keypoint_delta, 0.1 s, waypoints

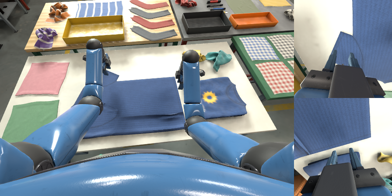R 207 692 466, 0 100 0, 2 0 100, 40. L -264 692 576, 0 99 14, -19 13 -97, 40. Base. Head 0 62. Camera 1574, 0 88 47, 100 0 0

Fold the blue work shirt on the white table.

R501500502498500497498502497 L500502500499502491501499510 B500500500
